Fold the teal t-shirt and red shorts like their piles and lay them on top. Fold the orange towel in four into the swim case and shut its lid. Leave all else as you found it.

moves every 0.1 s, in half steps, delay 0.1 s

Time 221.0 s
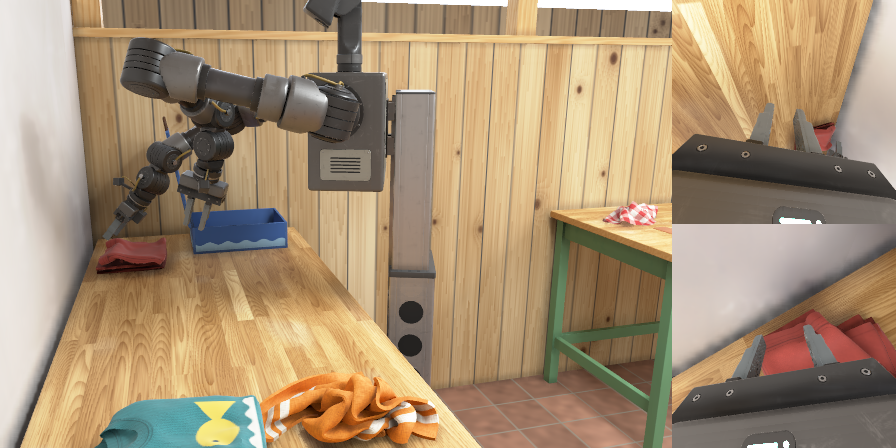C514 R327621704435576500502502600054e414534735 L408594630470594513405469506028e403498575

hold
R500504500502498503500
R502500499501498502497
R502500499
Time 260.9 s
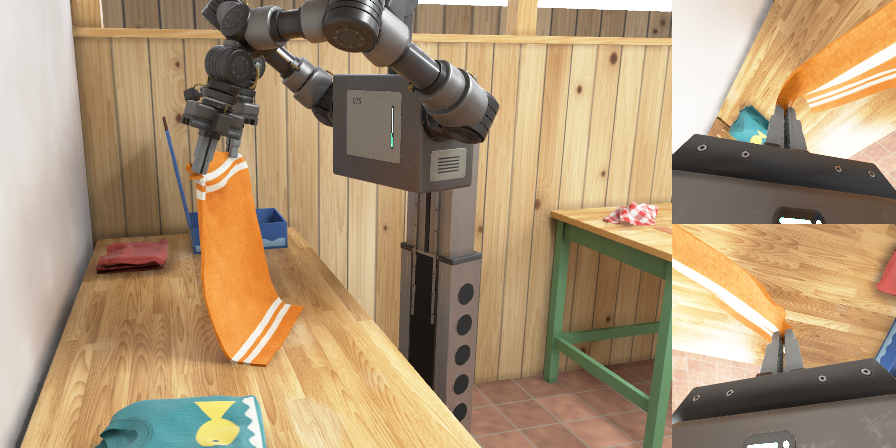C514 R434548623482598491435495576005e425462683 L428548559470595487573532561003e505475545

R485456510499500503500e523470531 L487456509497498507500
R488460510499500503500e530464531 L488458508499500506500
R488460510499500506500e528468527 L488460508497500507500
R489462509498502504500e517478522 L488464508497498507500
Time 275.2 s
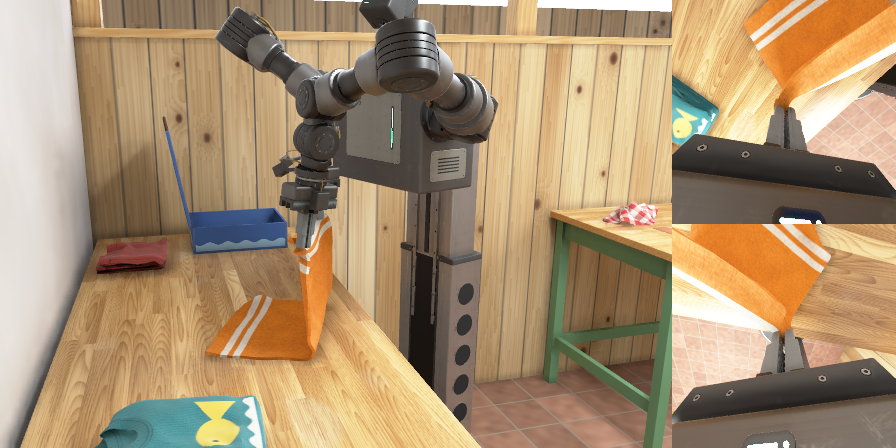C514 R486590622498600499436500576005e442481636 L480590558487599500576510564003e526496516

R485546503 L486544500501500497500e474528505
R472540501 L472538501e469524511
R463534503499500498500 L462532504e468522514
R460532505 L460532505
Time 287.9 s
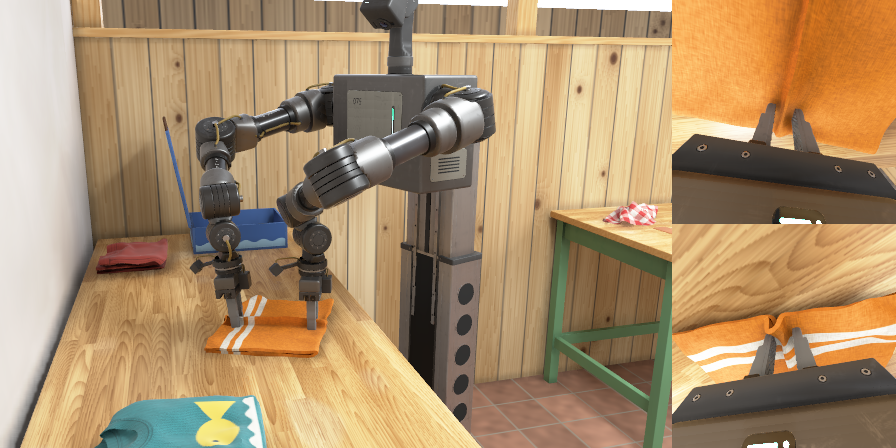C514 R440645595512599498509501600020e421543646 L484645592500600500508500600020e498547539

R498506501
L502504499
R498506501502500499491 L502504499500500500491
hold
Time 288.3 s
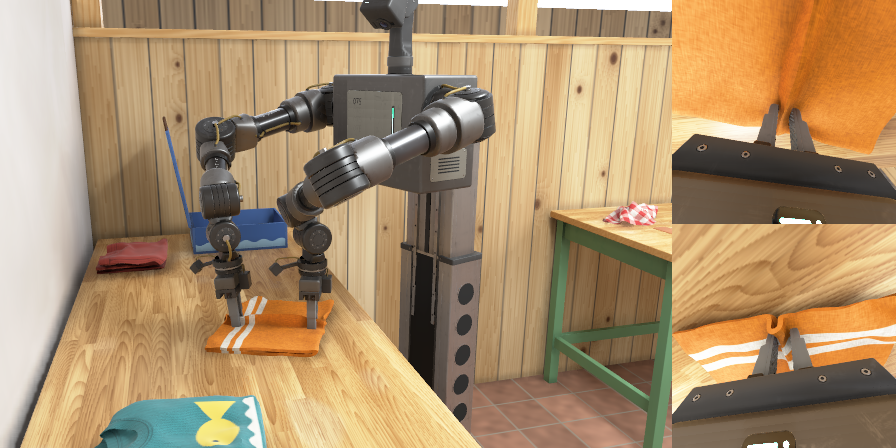C514 R440645595513599498508501600016e421543646 L484645592499600500508500600012e498547539

hold
hold
R498506501501500502492 L502506499499500498494
hold
R498506501500500500493 L502506499501500497494
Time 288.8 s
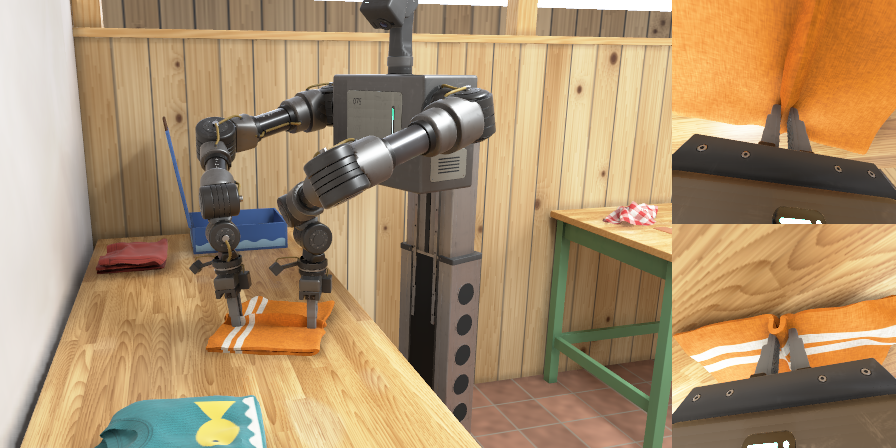C514 R440645595512599499508500600015e421543646 L483645592499600500508500600011e497547540

R498506501500500500493 L502506499502502499494
R498506501500500500493 L502506499500502500495
hold
hold
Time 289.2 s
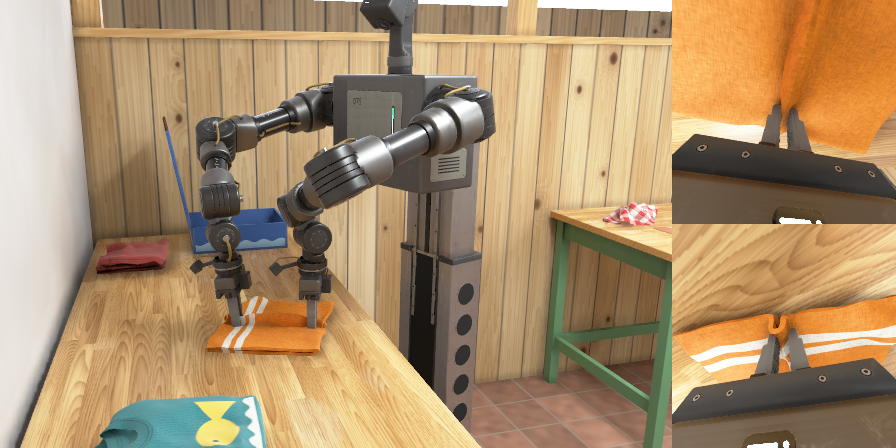C514 R440645595512599499508500600014e421543646 L483645592499600500508500600010e498547540

hold
R498496501 L503496498
R498486501 L503486498
R498478501 L502478499
R498472501500500500494 L503472501
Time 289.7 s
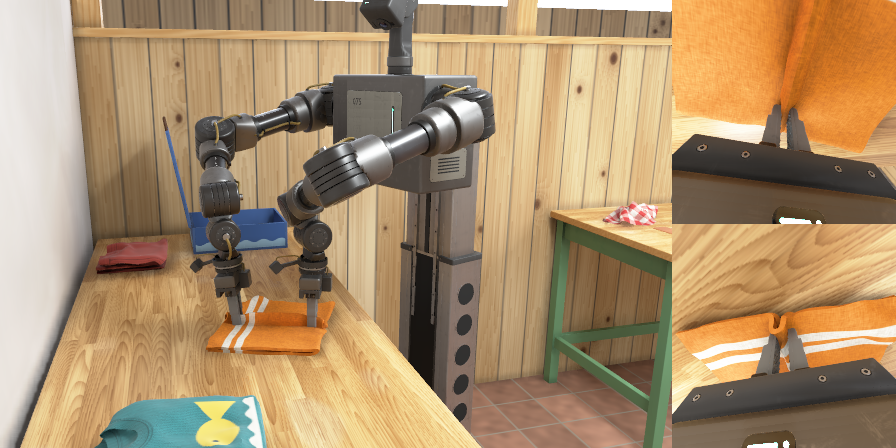C514 R440643595513599499508500600011e420541647 L484643592499600500509500600009e497545539

R499466503500500500495 L502466499
R498462501501500502495 L500462500
R498460501e494466502 L500460500
R500458500e493466504 L500458500
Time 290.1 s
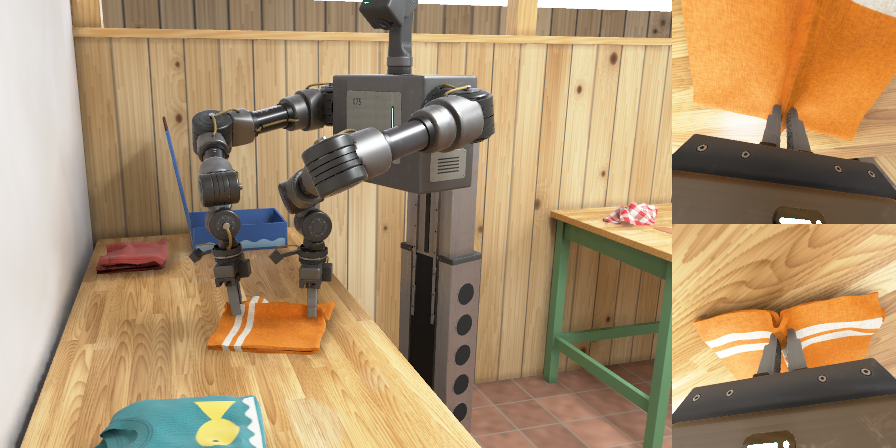C514 R440636595512599499508500600010e419536647 L484636592499600500509500600009e497540538

R498456501500500500500e492466505 L500456500
R500454500 L501454502e493456500
R500452500 L501452502e491444501
R501452502 L503452501e490436507
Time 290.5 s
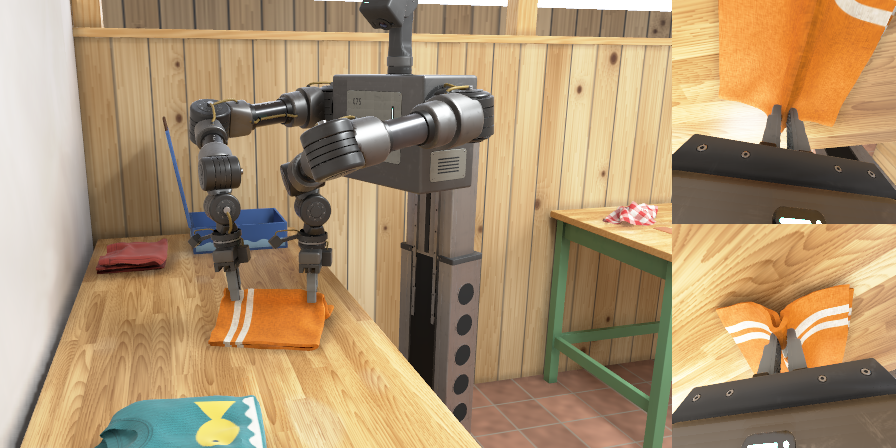C514 R440626595512599499508500600010e417529649 L484626592499600500509500600009e495530538

R501450502 L502452499e493440504
R500450500 L502450499
R500452500 L500450500
R498452501 L502450499
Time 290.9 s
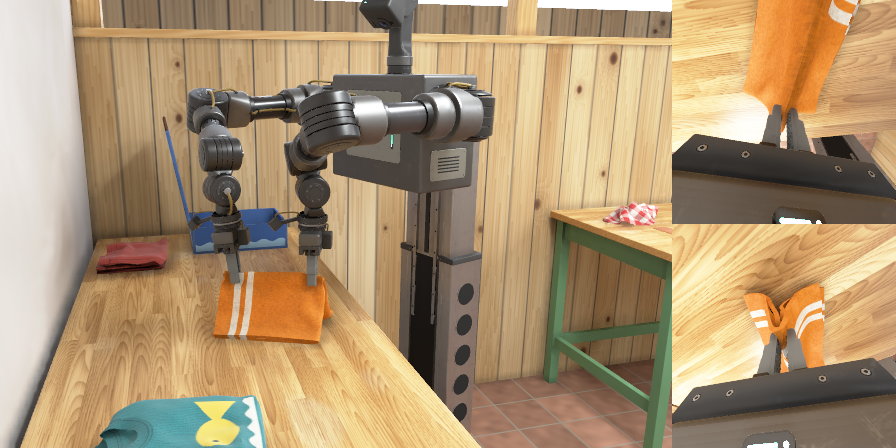C514 R440617595512599499508500600010e416523650 L484617592499600500509500600009e495521538

R500452500 L500452500
R500452500 L501452502
R500454500 L501454502
R500456500 L501458502
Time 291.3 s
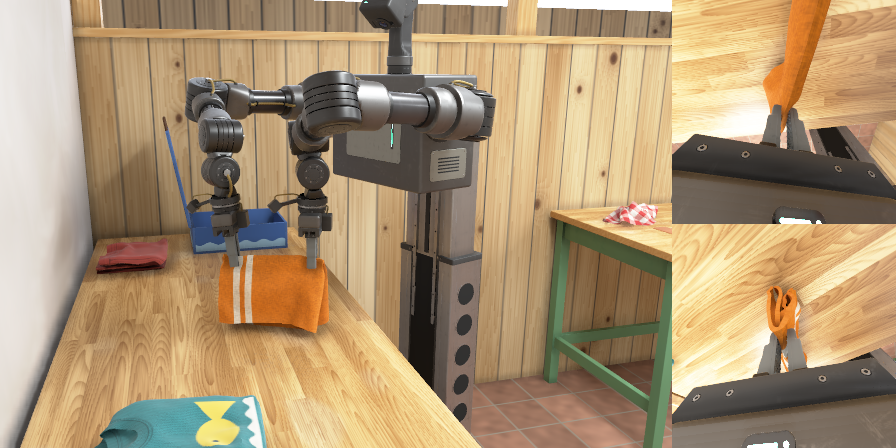C514 R440606595512599499508500600010e415515651 L484606592499600500509500600009e496511538

R500458500 L500460500
R500462500 L502462499
R500464500e506462501 L500464500
R500468500e508452502 L500468500e507468503
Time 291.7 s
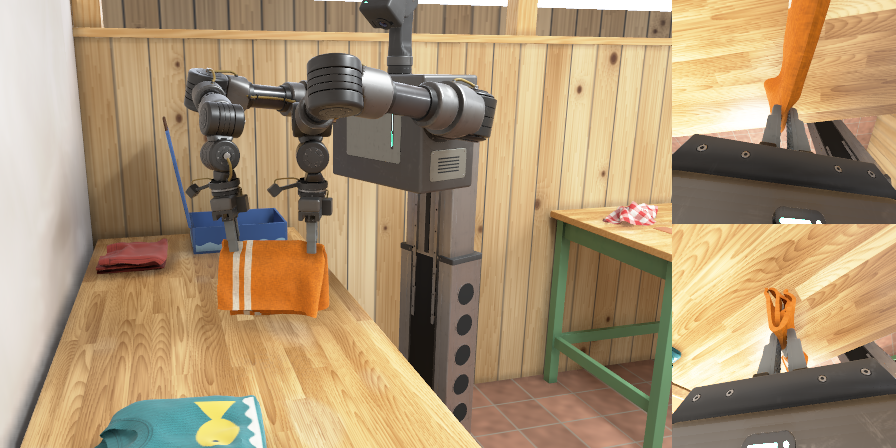C514 R440598595512599499508500600010e416509652 L484597592499600500509500600009e498504538

R500472500 L500472500e507472503
R500478500 L503478501e507474500
R500486500 L503488501e504488499
L500496500
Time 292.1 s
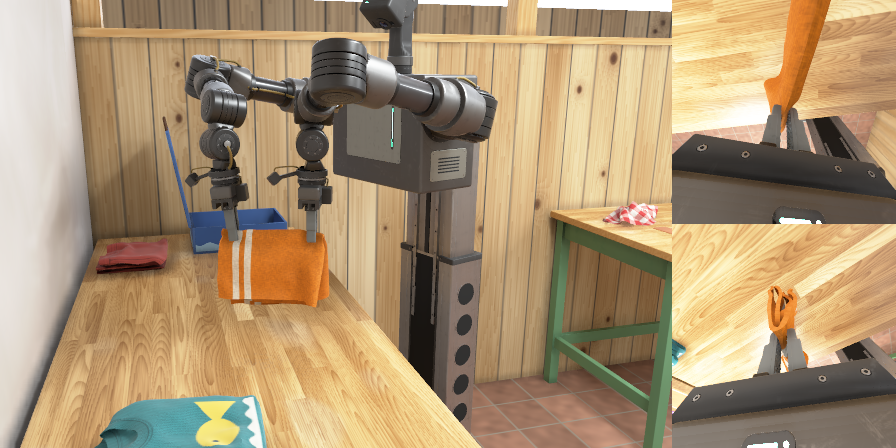C514 R440593595512599499508500600010e417504652 L484592592499600500509500600009e499499538

hold
hold
hold
hold
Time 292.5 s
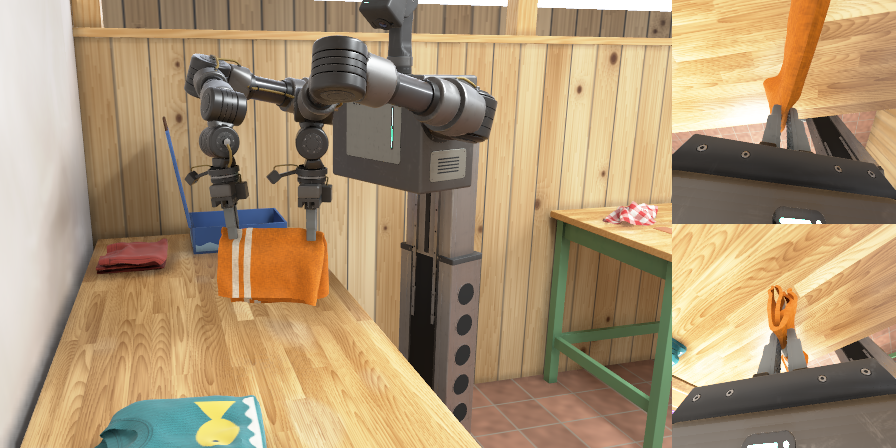C514 R440592595512599499508500600010e417504652 L484592592499600500509500600009e499499538

hold
hold
hold
R506500501500508500500 L506498487500508500500
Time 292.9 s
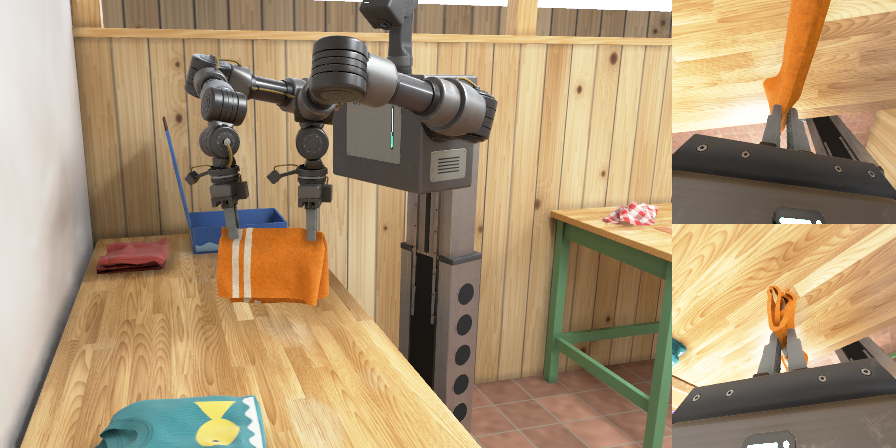C514 R440592595512599499508500600010e417504652 L484592592499600500509500600009e499499538

R511498502500516500500 L510496475499514498500
R514498500499520498500 L511496466499520498500
R516498499499522498500 L512498463500522500500e528482477
R516500502499524498500 L510498465500524500500e528472481
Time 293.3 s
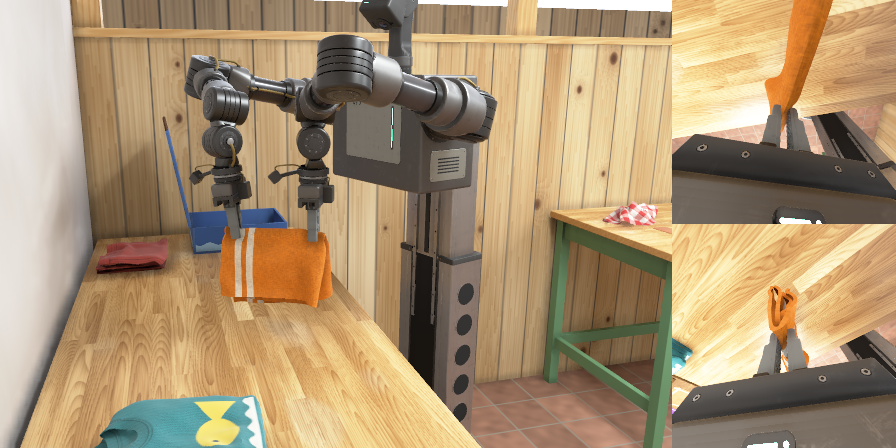C514 R442592595513599497517500599010e416504653 L485591587500600500517500599009e502499534

R518498502499526498500 L509496466500526500500e528478481
R518498502499526498500 L509496466499526498500
R520496501500526500500 L509498463499526498500
R522498500500526500500 L508498461498526501500
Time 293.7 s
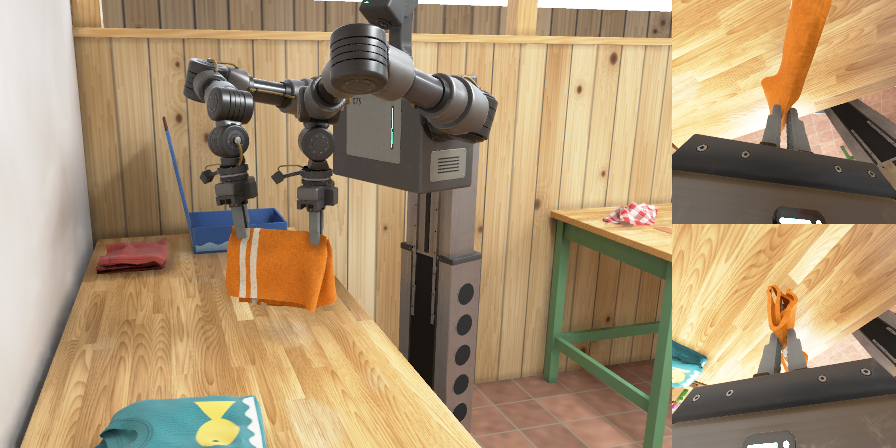C514 R446592595513599494537501593010e415506654 L487591579500600500537500593009e509495528

R523498499499526498500 L506498462498526501500
R525498498499528498500 L506498462498528501500
R526496500497528499500 L505498463499528498500
R528498499497528499500 L502498463499528498500
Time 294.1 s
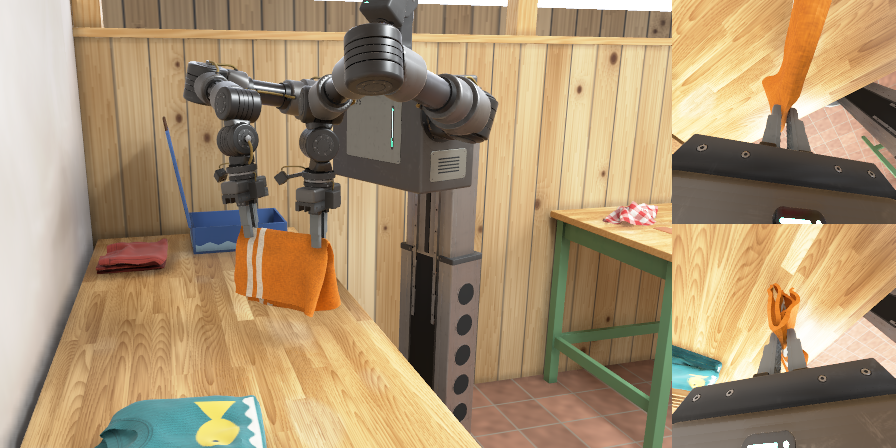C514 R451591595512599491554501584010e415508654 L488591571499600499554501584009e516495523

R528498499499528498500 L500498464498528501500
R528498496499528498500 L501498466498528501500
R531498496499528498500e510494486 L501498466498528501500
R531498496498528501500e512482485 L500498464500528500500
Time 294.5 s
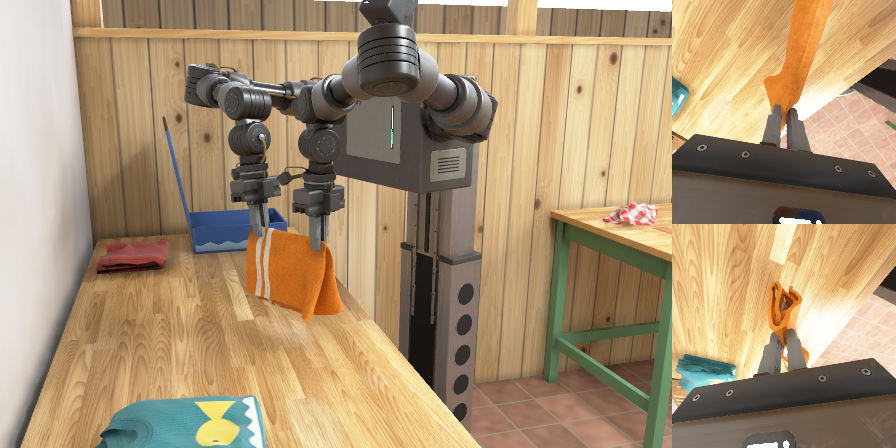C514 R456591594511599487568502574010e415509652 L489590565499600498568502574009e520495520

R531498496498526501500e517476482 L500498467500526500500
R532498494499528498500e519486478 L498498468497526499500
R532496494499528498500e514492481 L498498468497528499500
R532496494499528498500 L496498469498528501500
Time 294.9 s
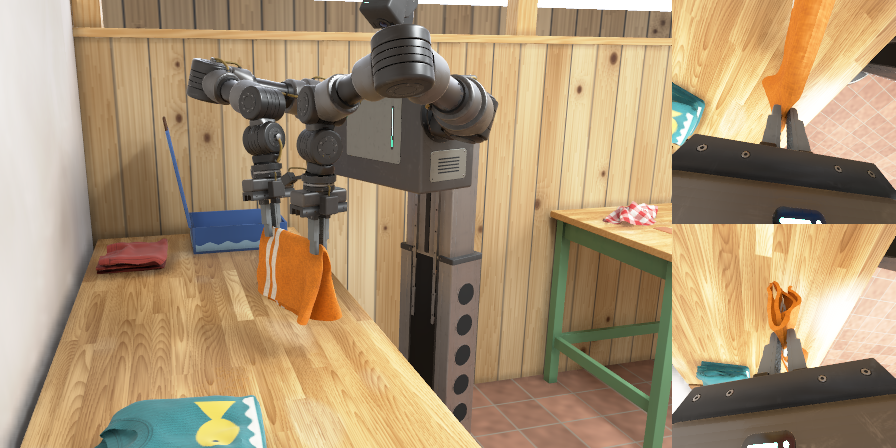C514 R462591593508598484581503559010e419505649 L488590557499600498581502559009e525496517

R531498492497526499500 L497498471498528501500
R532498491498526501500 L499498472498526501500
R532498491498526501500 L497498473500526500500e516494495
R532498491500526500500 L495498474500526500500
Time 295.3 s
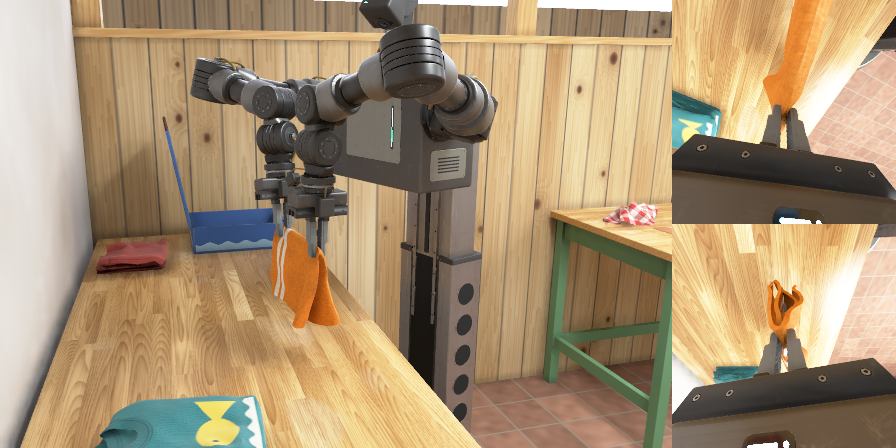C514 R470590591505598481592503540010e424505642 L488590551498600498592503540009e530496514

R531498489497526499500 L494498476498526501500
R531498489497524499500 L495498477498524501500
R531498489498524501500e533480471 L496496479498524501500
R530496487500524500500e541466471 L497496481500524500500
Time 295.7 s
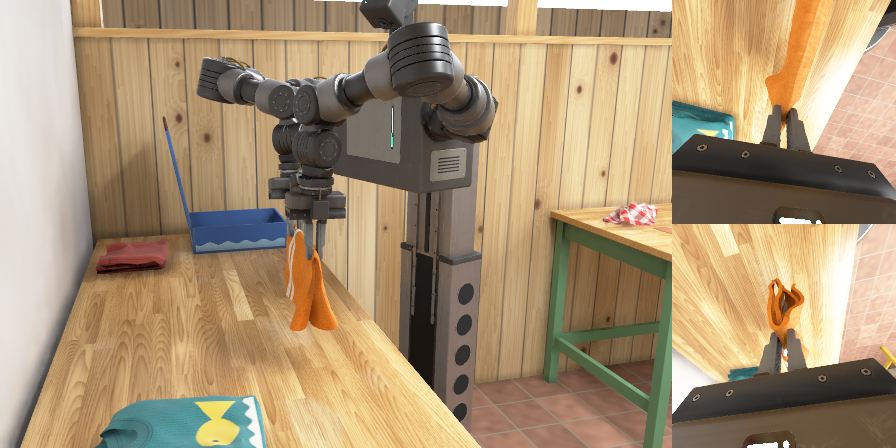C514 R476590589502598479597503523010e429504636 L487589545497600498597504523009e533495513

R528496489500522500500e536474474 L496498483500520500500
R517498493 L498498489498514501500
hold
R498500501
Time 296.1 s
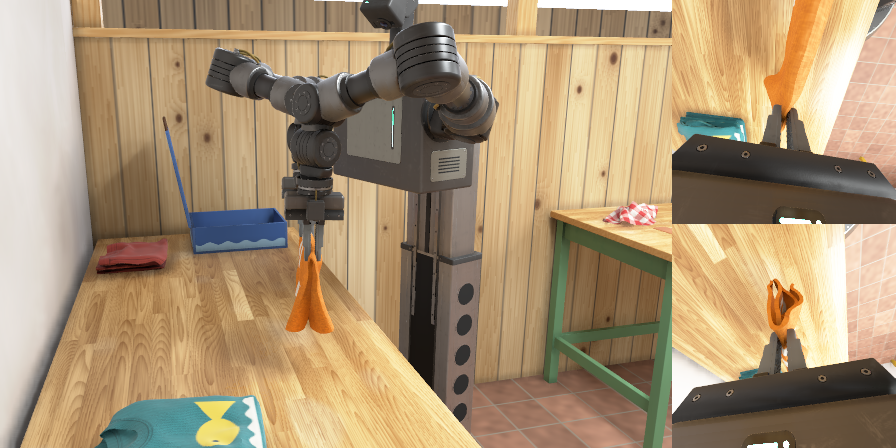C514 R481589587499598479599504511010e434500633 L486589542496600498599504511009e534495512

L498500501
hold
R502500499500502500500 B500500498
B500500495
